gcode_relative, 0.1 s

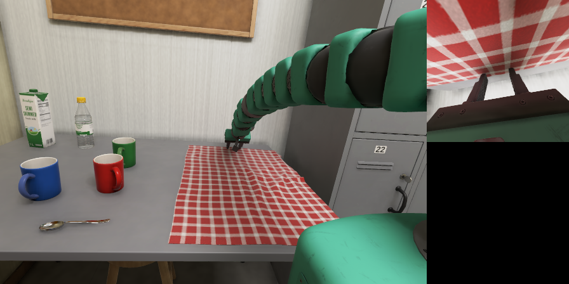R 929 107 18, 68 -1 -73, 1 100 0, 47. Camera -80 302 362, 95 -9 -31, -7 -99 8

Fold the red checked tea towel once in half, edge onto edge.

G4 P0
